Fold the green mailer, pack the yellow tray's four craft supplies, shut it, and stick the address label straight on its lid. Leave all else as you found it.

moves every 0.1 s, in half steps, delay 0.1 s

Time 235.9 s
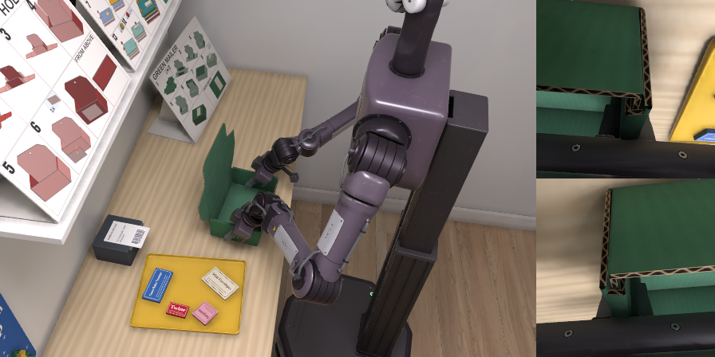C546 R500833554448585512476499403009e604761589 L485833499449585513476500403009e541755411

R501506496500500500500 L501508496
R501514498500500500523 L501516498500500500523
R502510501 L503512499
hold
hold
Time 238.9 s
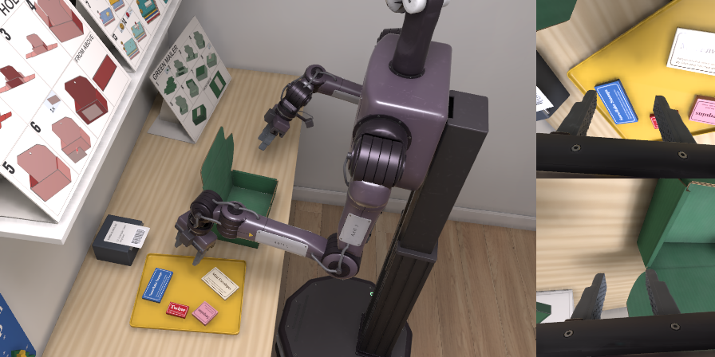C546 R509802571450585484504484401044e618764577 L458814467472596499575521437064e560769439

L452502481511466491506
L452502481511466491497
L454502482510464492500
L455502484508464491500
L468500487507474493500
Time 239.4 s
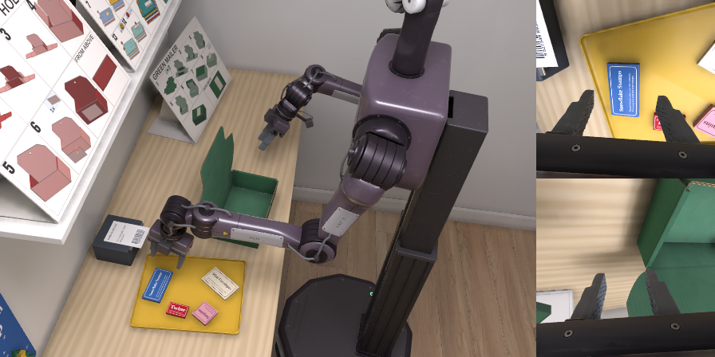C546 R509802571450585484504484401044e618763577 L444815462481598501593518468070e546766448

L486498493
hold
hold
hold
hold
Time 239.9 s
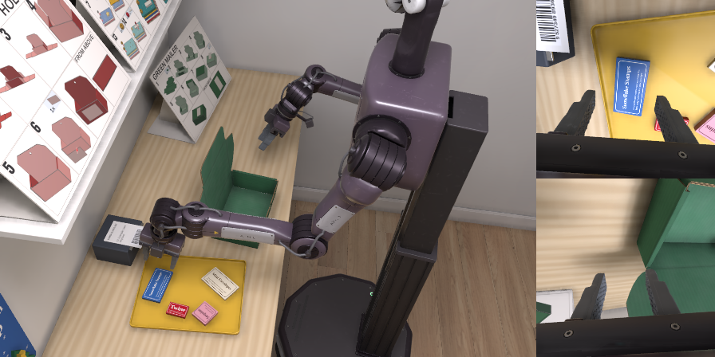C546 R509802571450585484504484401044e618763577 L441815461483599502596517476067e540764449

hold
hold
hold
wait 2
L496532485500500490503
L491566472499500477500
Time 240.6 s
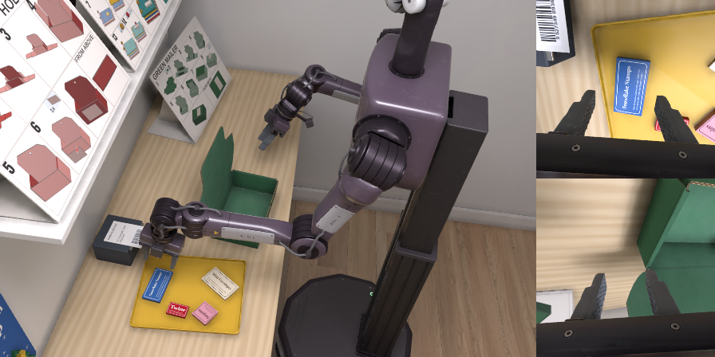C546 R509802571450585484504484401044e618763577 L441815461483599502596517476067e540764449

L489578473499500477500
L492574480498500482500
L499560487500500490495
L503542495
L506522499500500500500
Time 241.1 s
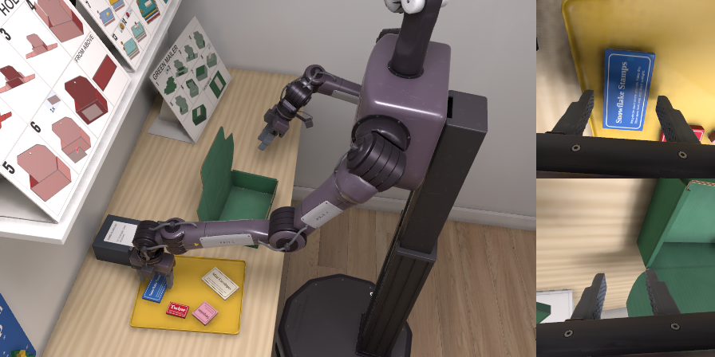C546 R509802571450585484504484401044e618763577 L438835455500600501597500476070e526757449

L503504499500500500505
hold
L503500499500500500479
hold
L503498499
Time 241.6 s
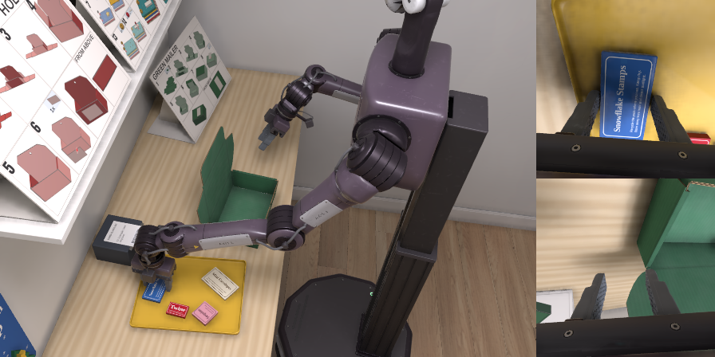C546 R509802571450585484504484401044e618763577 L438837455500600501597500476054e525756449

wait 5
L502498501
hold
hold
L503498499
hold
L503492499
L506458499501500506500
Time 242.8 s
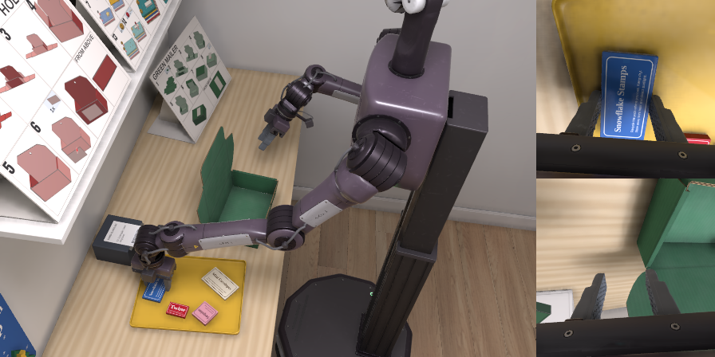C546 R509802571450585484504484401044e618763577 L438837456500600501597500476053e525756449

L510422502500500510500
L532412513501500513500
L556422524503500514500
L580448536503498509500
L592470542502498504500
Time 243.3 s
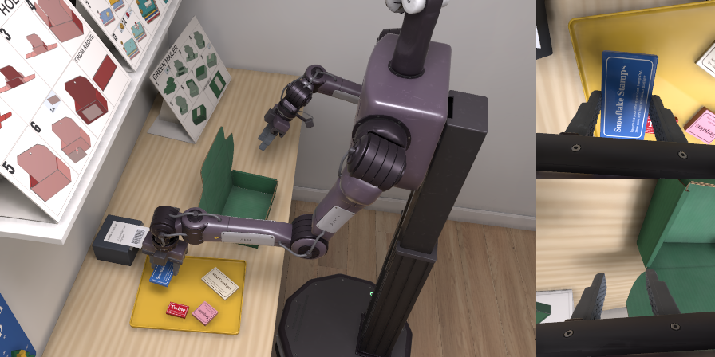C546 R509802571450585484504484401044e618763577 L449817460489599502597511477053e546766450

L599482547502500501500
L602484546
L599484550503500499500
L593484555e571504486
L584486565502500501500e553500483
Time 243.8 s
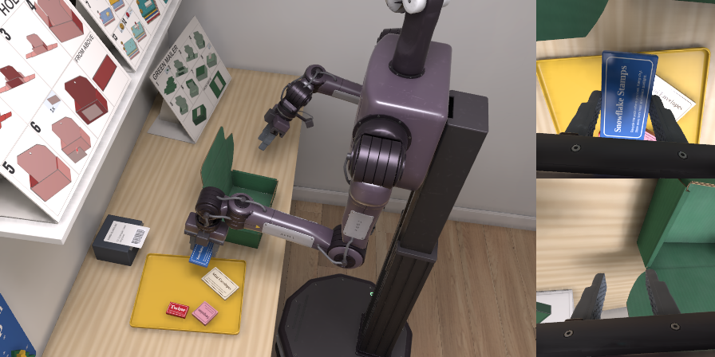C546 R509802571450585484504484401044e618764577 L476813474488599504596513477053e568770446

L572490579502500501500e532498478
L555496592503500499500e503498482
L541500602503500499500
L535502604
L530506604
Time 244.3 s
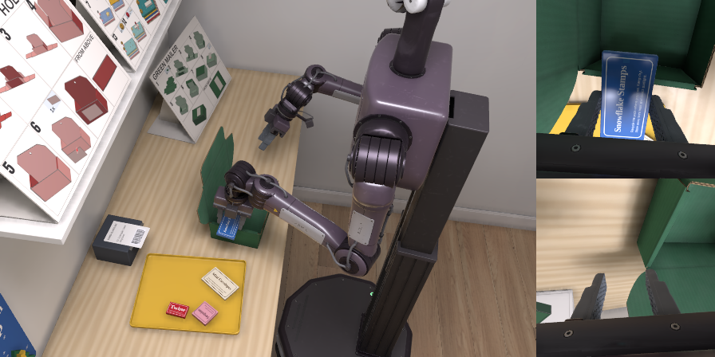C546 R509802571450585484504484401044e618763577 L490812500487599505596514477053e567769442

L529518595501500498500
L527534584502502494500
L517564549497502486500
L507590515494500481500
L501592498494500484500
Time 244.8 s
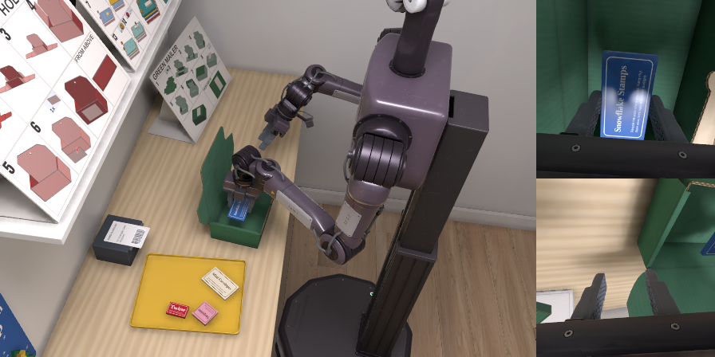C546 R509802571450585484504484401044e618763577 L495826517496600502597504477053e561769453

L499576497497500493514
L501542498499500497500
L501512498500500500500
L501498498
hold
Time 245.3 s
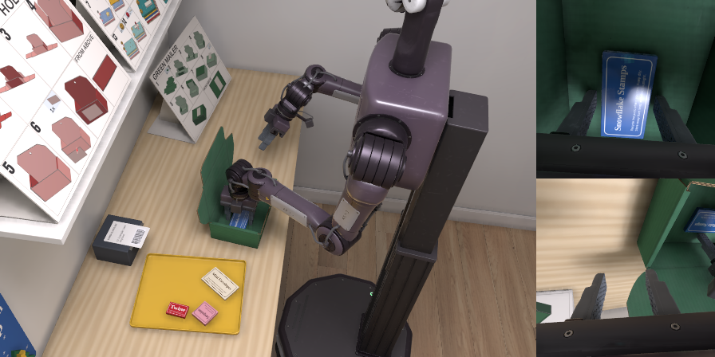C546 R509802571450585484504484401044e618763577 L495837517500600500597500477067e559768456

hold
L499490497502500501500
L499454497504500508500
L501414496507500515500
L504398491507504517500
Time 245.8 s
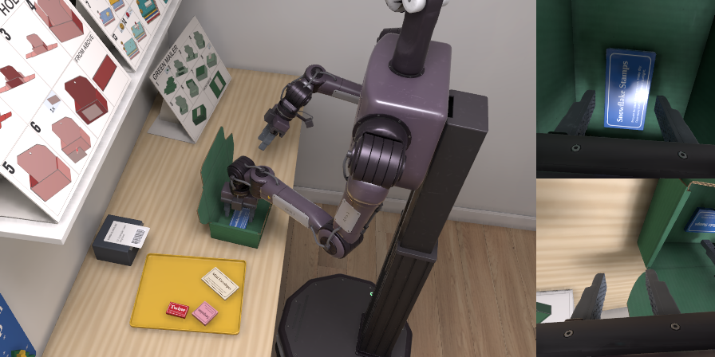C546 R509802571450585484504484401044e618763577 L494830517496600502597504477067e561769454

L504404483505512518504
L502440472501524513500
L499474463497532505500
L498494457494536501500
L498500457493538503503
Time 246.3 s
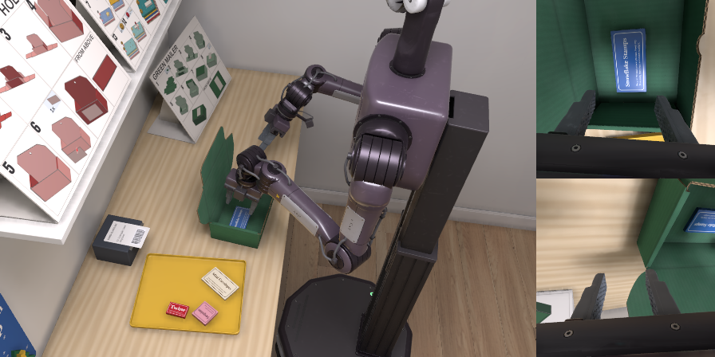C546 R509802571450585484504484401044e618763577 L494813511486599506590515458069e564769443

L499502456493538503500
L499502456493536503500
L498502457493536503500
L498502457494538501500
L495500458494538501505
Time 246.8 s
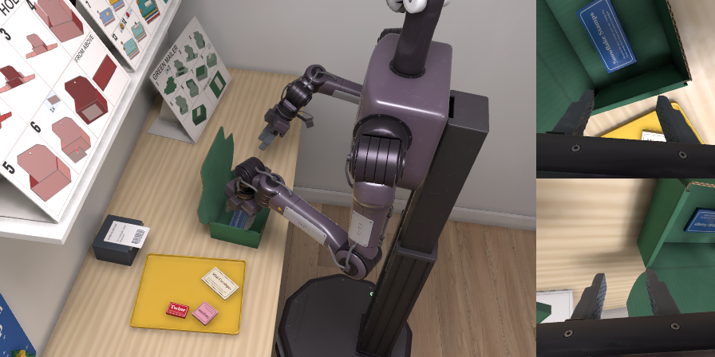C546 R509802571450585484504484401044e618763577 L493814499486599505569514429070e570769440

L497500459493536503503
L498500457493536503500
L498500457493536503504
L500500458493536503500
L500500458493536503500e514500512
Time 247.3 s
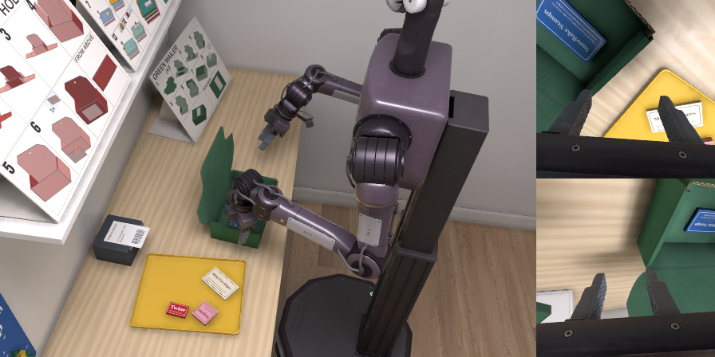C546 R509802571450585484504484401044e618763577 L492814488486599504539510408073e576769440

L500500458493538503500e513500516
L497500459492538502503e512500511
L496500461493536500500
L497500462494536501500
L499500460493536503500
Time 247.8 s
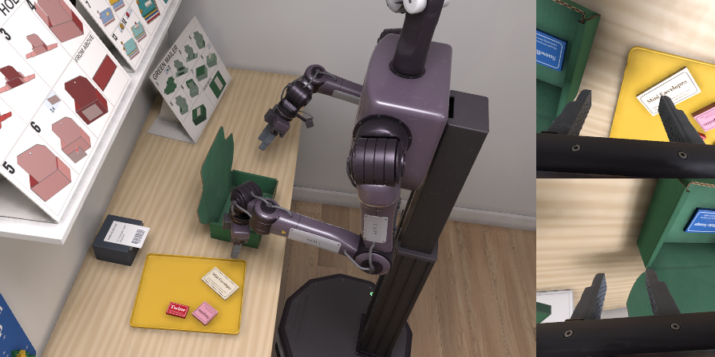C546 R509802571450585484504484401044e617764577 L491814477485599503504504400076e581769443

L498500457493536503500
L495500458493536503500
L494500459493538503503
L495500458493538503500
L498502457494536501504
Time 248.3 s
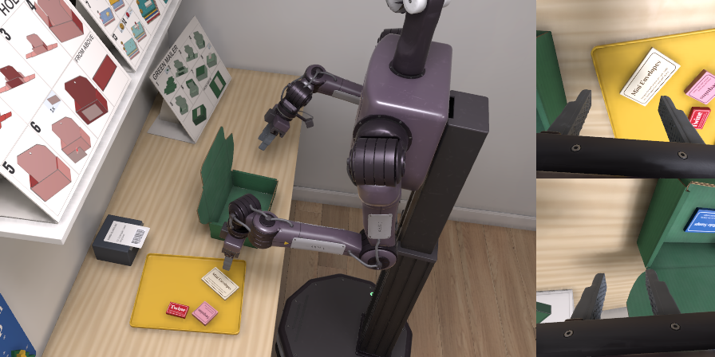C546 R509802571450585484504484401044e617764577 L490814466484599503469498405076e583768446

L498500457494536501500
L498500457493536503505
L498500457493536503500
L499502460493534503500
L500500476496522502500
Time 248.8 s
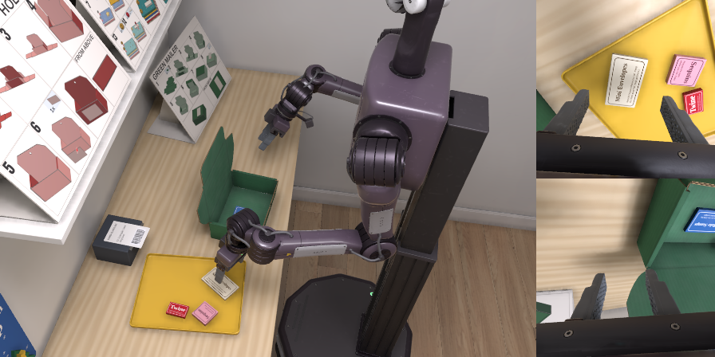C546 R509802571450585484504484401044e617764577 L489815454483599503436491424081e582768452

hold
L501498498
hold
L500504500499498497505
L489530512498500489500
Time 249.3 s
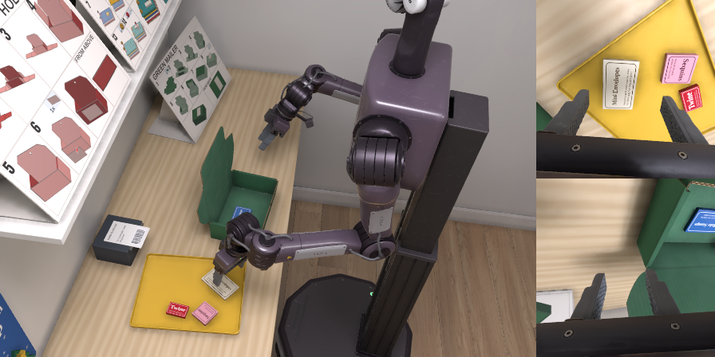C546 R509802571450585484504484401044e617764577 L489815453483599503433491426081e581768452

L477558523496500481504
L471574524496500478500
L475576522498500482500
L486564513500498490500
L498546503499500497500
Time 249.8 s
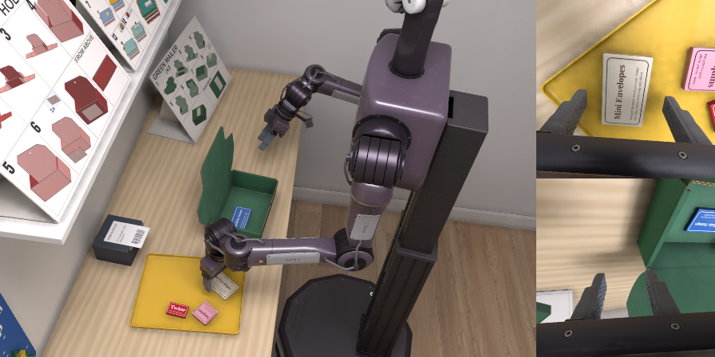C546 R509802571450585484504484401044e617764577 L482832459500600500433500426085e568770445

L506524499500500500500
hold
hold
L500498500500500500462
hold
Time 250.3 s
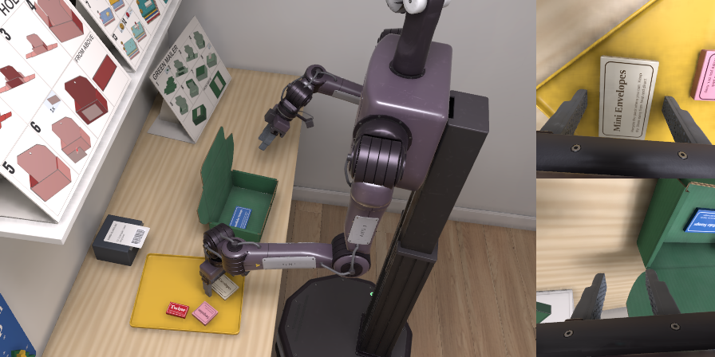C546 R509802571450585484504484401044e618764577 L483837459500600500433500426078e565769441

hold
hold
hold
hold
L500460500501500506500
L501424503502500508500
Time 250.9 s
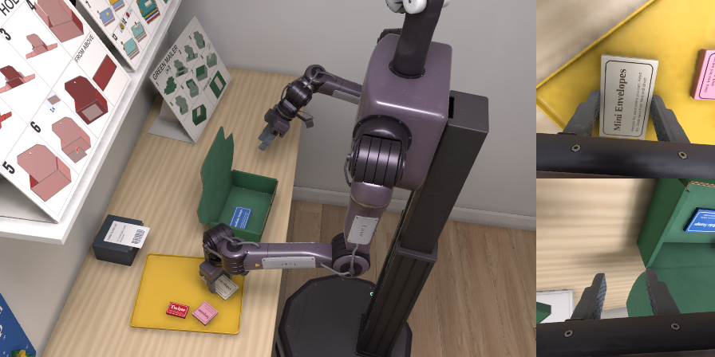C546 R509802571450585484504484401044e618764577 L482836459500600500433500426056e567770442

L507414522504494512500
L512424545504488515500
L515448569503482509500
L519474589504478505500
L522486598506476502500
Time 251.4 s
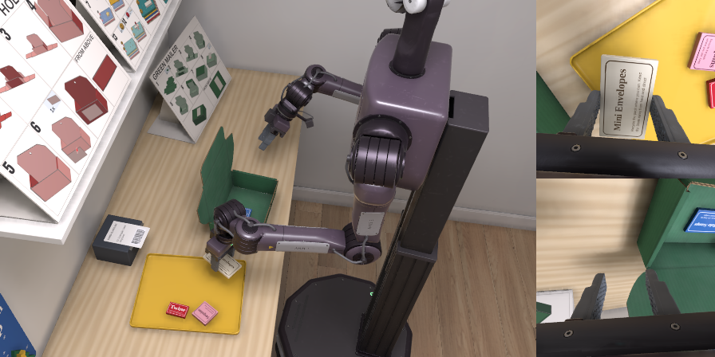C546 R509802571450585484504484401044e618764577 L484818468490599502439496421056e573769450

L524488599507476500500
L522484598506476502500
L522484598506478502500
L523486596507478500500
L521488595507476500500
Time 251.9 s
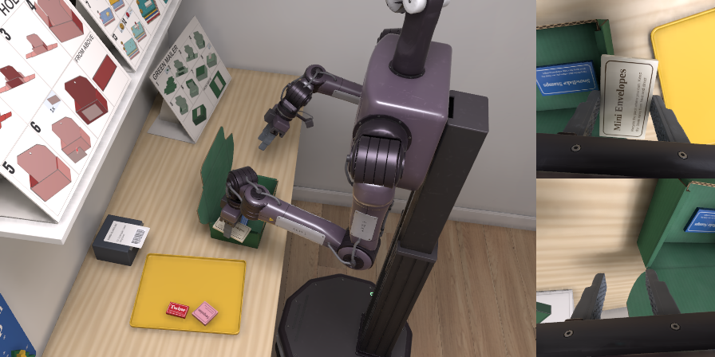C546 R509802571450585484504484401044e617764577 L490814498488599504461499408056e569770447

L520502590504478498500
L519524581500482493500
L512560550496488485500
L506588516494496481500
L503588499496500485500
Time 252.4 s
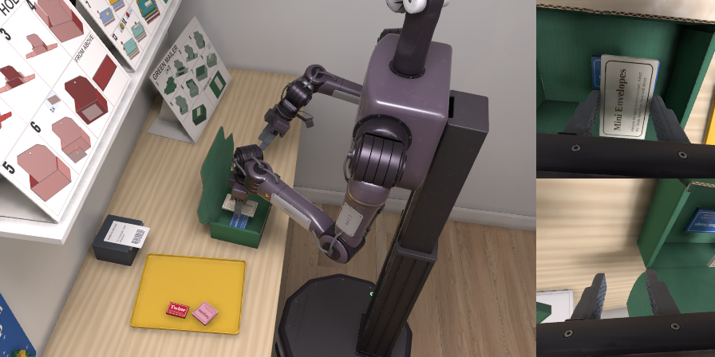C546 R509802571450585484504484401044e618764577 L495823518495600501477500403056e559769453

L501568496498500492514e472494505
L499536497501500498513
hold
L504502498500500500500
L504492498499500502500
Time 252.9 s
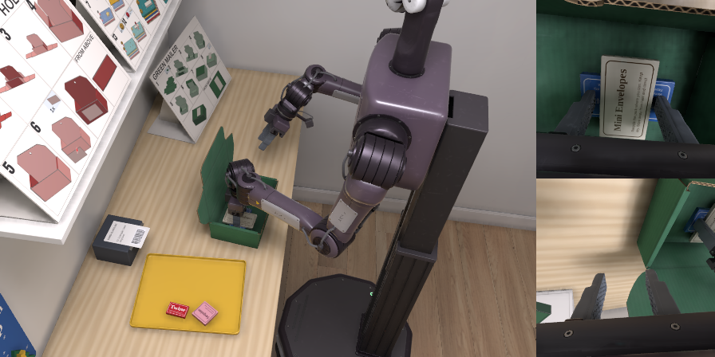C546 R509802571450585484504484401044e618763577 L494835518500600500477500403070e555768454

L501456498504500508500
L501418496509500516500
L500404486509496518500
L497410473507490517500
L488444448505480511500
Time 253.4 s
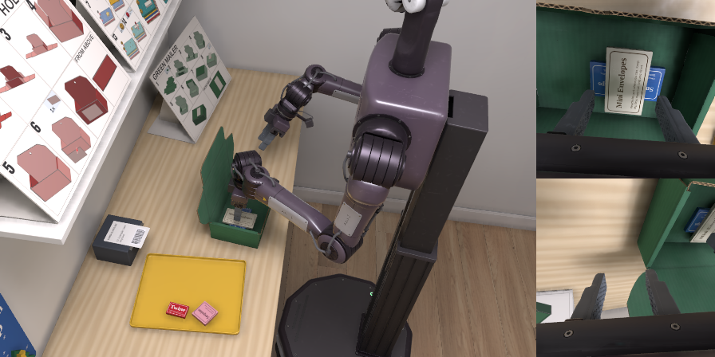C546 R509802571450585484504484401044e618763577 L495821517491599505478503403069e561769450

L482480424502470504505
L480496413504464501500
L484500411504464501504
L486502412502466501500
L484502414502466501500
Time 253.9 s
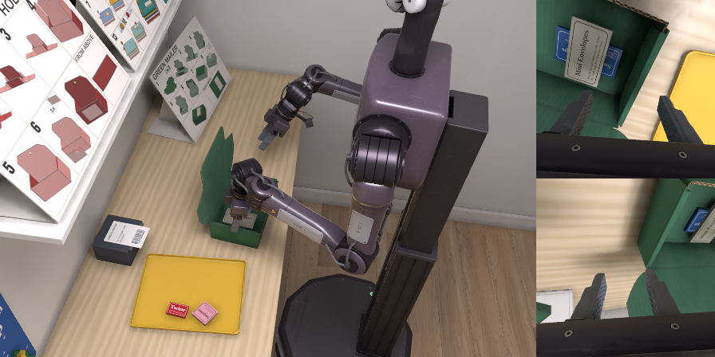C546 R509802571450585484504484401044e618763577 L490814496484599505508506401074e572769441

L483502415503464499500
L485502416503464499500
L485500416502466501500
L484500414502466501503
L483500413503464499500
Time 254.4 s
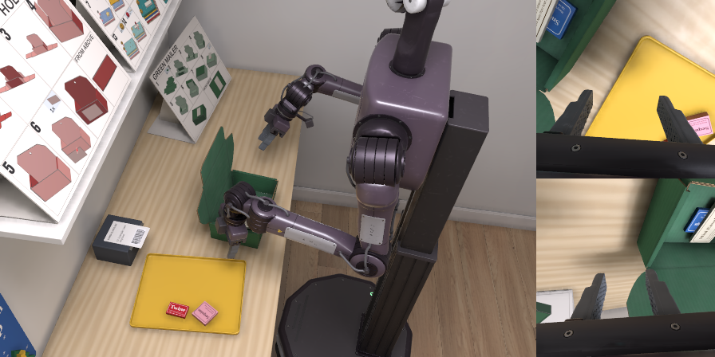C546 R509802571450585484504484401044e618763577 L486814475483599502537509408073e578769441

L482500414503464499504
L482502414502466501500
L482502414502466501505
L482500414503466499500
L485500419503468499500
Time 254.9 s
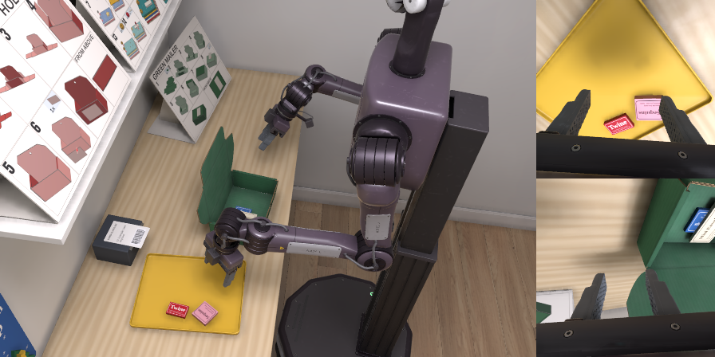C546 R509802571450585484504484401044e618763577 L481815451483599499565511425078e580769445

L495500451502480501500
L500500483499492502500
hold
hold
L490530486502502490504
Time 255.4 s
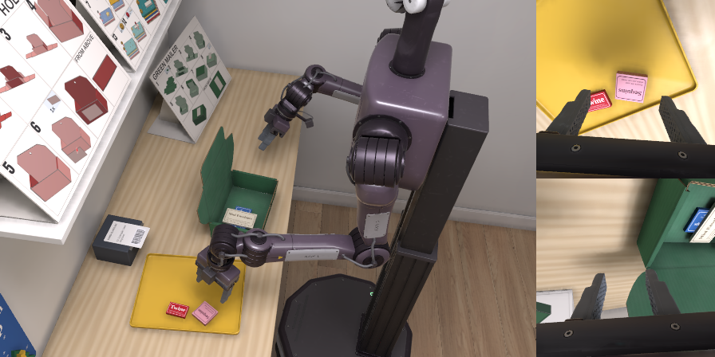C546 R509802571450585484504484401044e618763577 L478815440483599498577512437078e578769447

L478562472503502478500
L475576473503500478500
L481574475503500482500
L493562485501500488500
L502546494
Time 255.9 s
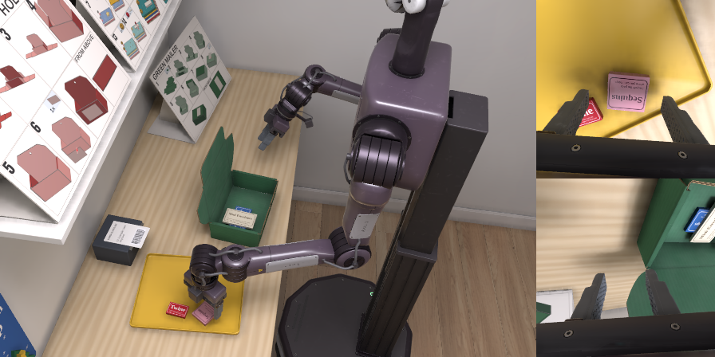C546 R509802571450585484504484401044e617763577 L474831435499600500577501436082e564769446

L506524499
hold
L500500500499500502503
L500500500500500500460
hold
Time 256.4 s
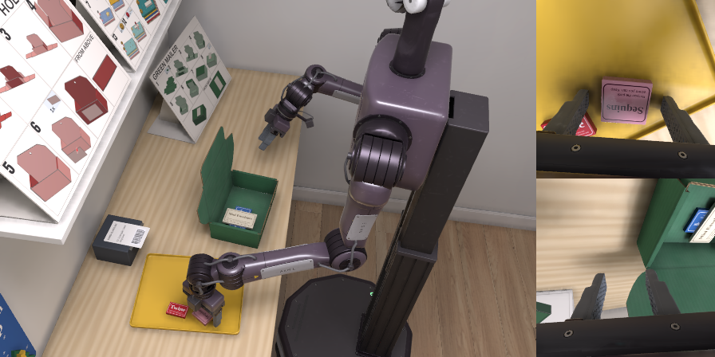C546 R509802571450585484504484401044e618763577 L474837434500600500577500436082e562769444

hold
hold
hold
hold
hold
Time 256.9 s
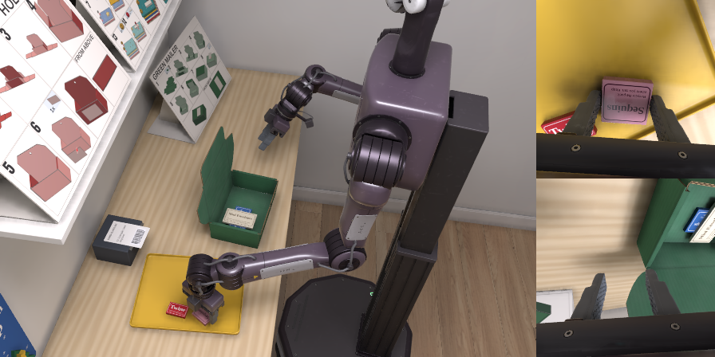C546 R509802571450585484504484401044e618763577 L474837434501600500577500436052e562769444

hold
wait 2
L503458499499500504500
L503418502499502512500
L509412526500512514500
L516426555497522515500
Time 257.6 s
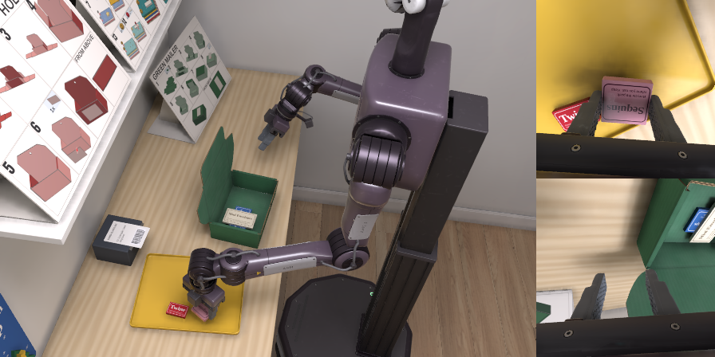C546 R509802571450585484504484401044e618763577 L474826435495600500576504435051e568770447

L520452580498528510500
L524476592498534506500
L526488596499538502500
L527492594499538502500e508500496
L526492596499538502500
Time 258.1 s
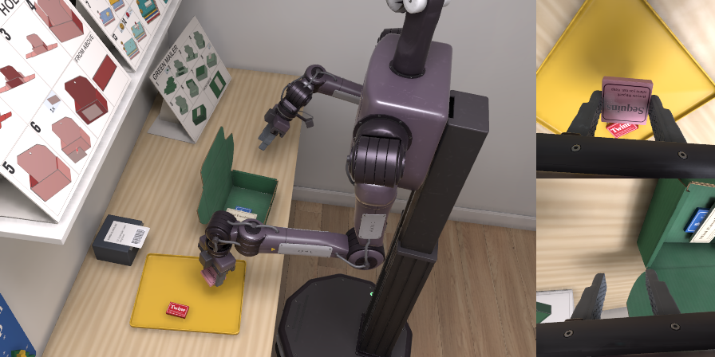C546 R509802571450585484504484401044e618763577 L480817458488599500553507415051e575769445

L524492595499536502500
L526490596499536502500
L526490596499538502500
L526488599499538502500
L528486597499536502500
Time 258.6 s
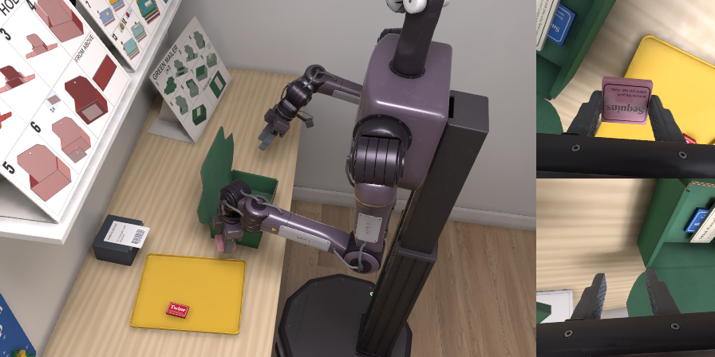C546 R509802571450585484504484401044e618763577 L486815482486599502523505403051e574769443

L526488596499536502500
L525492593499538502500
L525496593500538500500
L523506589498534496500
L517544563495522487500
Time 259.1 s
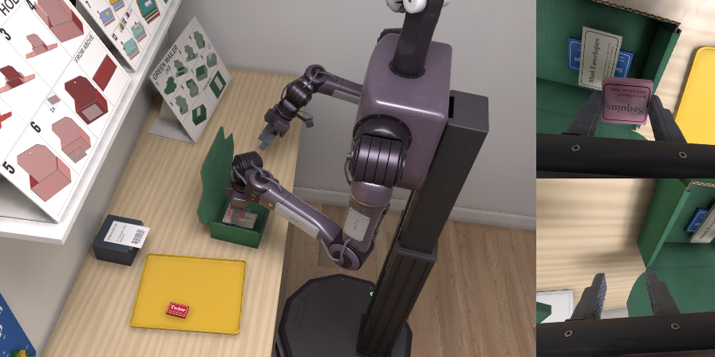C546 R509802571450585484504484401044e618763577 L492813508487599505488503401051e566770447

L508582530492512480500
L506588509493504483500
L504572498497500491514
L503540495499500497513
L503512495
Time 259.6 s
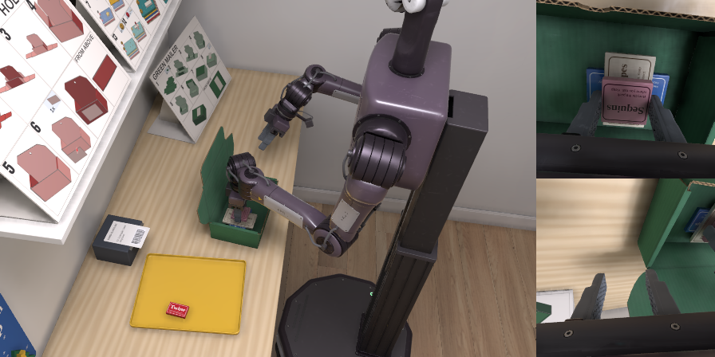C546 R509802571450585484504484401044e618763577 L495832518501600499477500403051e557768454

hold
hold
hold
L499492497502500501500
L501454498506500509500
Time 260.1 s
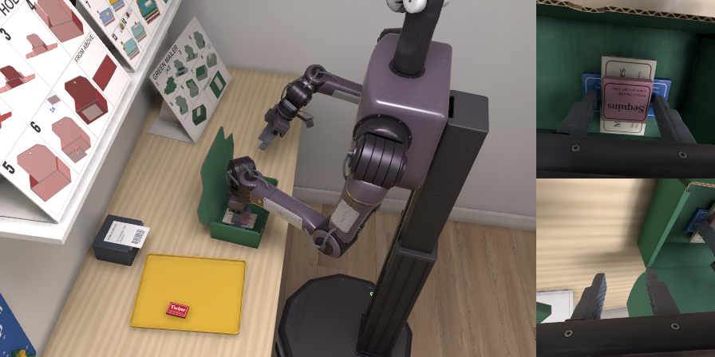C546 R509802571450585484504484401044e618763577 L495832518500600500477500403064e557768454

L501416496507500517500
L495408475508500520500
L488424450506500516503
L480456423
L474486401501500503500
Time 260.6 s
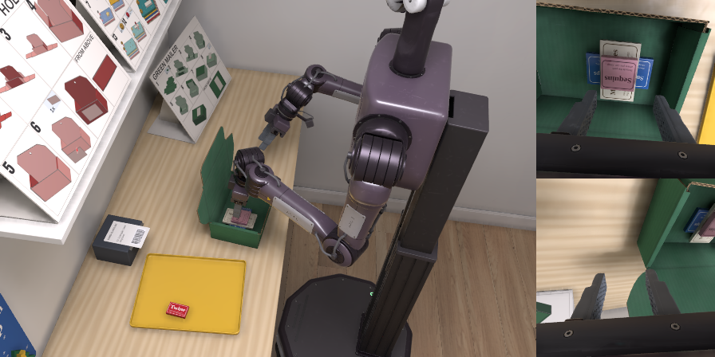C546 R510802571450585484504484401044e618763577 L493813511486599506476503403064e566770447

L470498392499500502500
L469498391497500501497e524500507
L468496395497500501500e513500516
L469496398496500502500e506500516
L466498398e495500514
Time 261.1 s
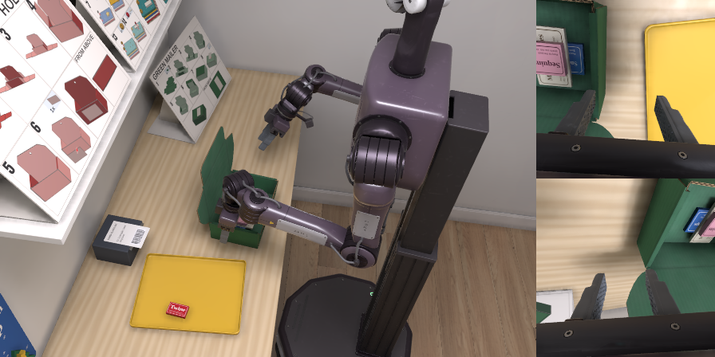C546 R509802571450585484504484401044e618763577 L485812485486599505476502403067e573769448

L463502399496498502500
L459504401
L456504402494500501500
L455504403494500501500
L456504402496500502500
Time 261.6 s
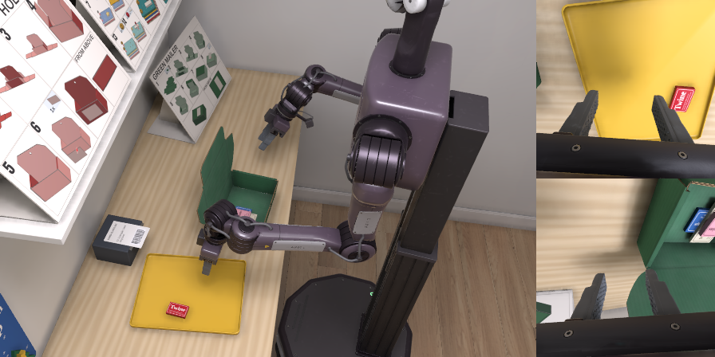C546 R509802571450585484504484401044e618763577 L474813458485599502477498403061e569769451

L458506400496500502500
L463506406496500502500
L478502441
L494500481
hold
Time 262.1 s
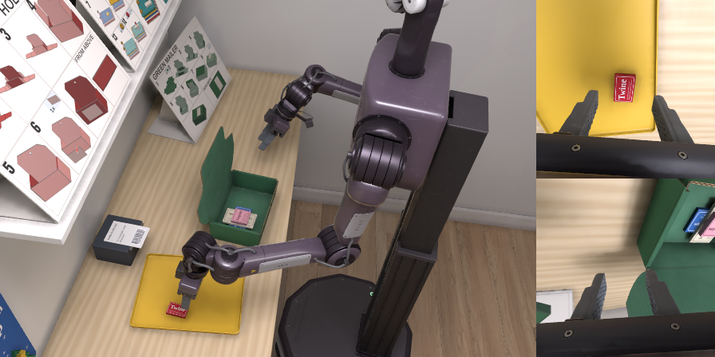C546 R509802571450585484504484401044e618763577 L463815434483599500476496403061e558769447

hold
hold
L482530505500498490500
L462562510502498480505
L458576508502500477500
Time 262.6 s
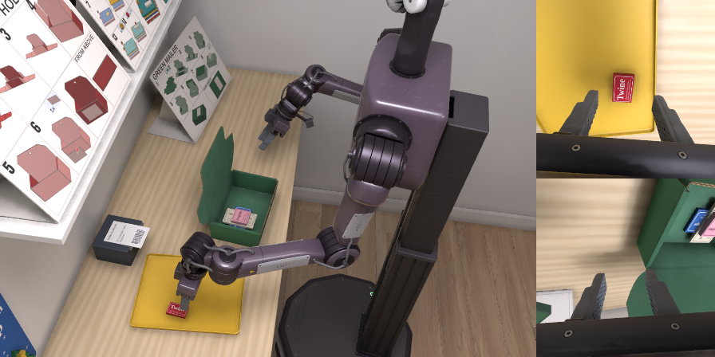C546 R510802571450585484504484401044e618763577 L461819435489599499477497403061e551768443

L467576506501500481500
L483564503500498490500
L496546502501500498497
L503524502
hold
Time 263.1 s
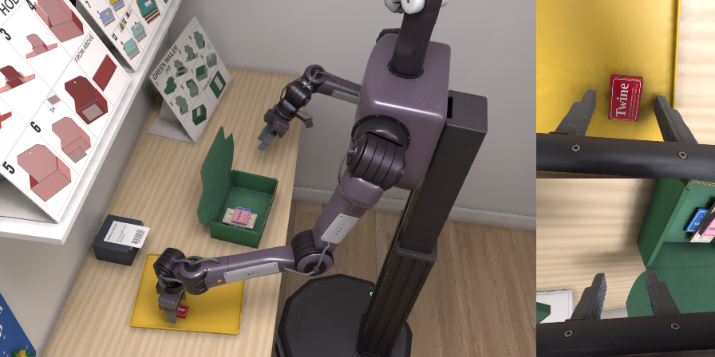C546 R509802571450585484504484401044e618763577 L455837436501600500477500403066e541764437

L502500501500500500500
L500500500500500500462
hold
hold
hold
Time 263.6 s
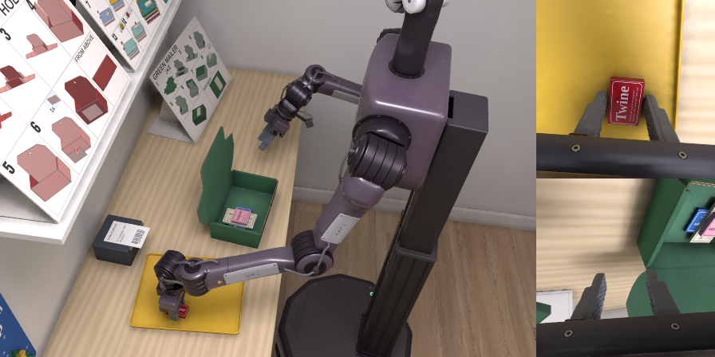C546 R509802571450585484504484401044e618763577 L454837436500600500477500403036e541764437

hold
hold
L500460500499500504500
L502422504499500509500
L516410523501500513500
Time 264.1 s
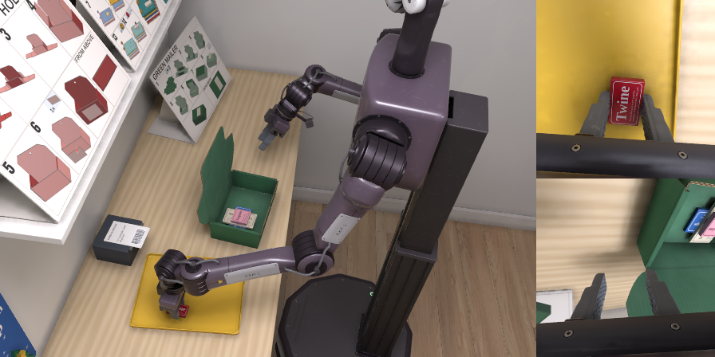C546 R509802571450585484504484401044e618763577 L454834436499600500477500403034e542764438

L534420546500500514500
L549446566500500510500
L559472580502500504500
L563484585503500502500
L563484585504500501500
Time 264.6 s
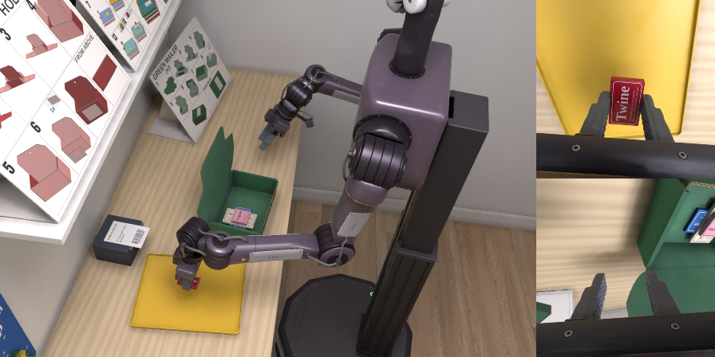C546 R509802571450585484504484401044e618763577 L466816452489599501477498403034e561769449

L563482585504500501500
L560482585504500501500
L556488588
L549492590503500502500
L541494595e504500491
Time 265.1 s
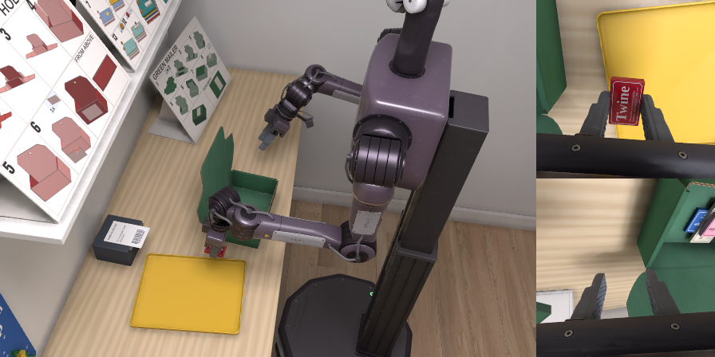C546 R509802571450585484504484401044e618763577 L481812476487599503477500403034e573769449

L536494598e487502498
L531496599503500499500e480502498
L531498599
L531502599503502499500
L529512595501502498500
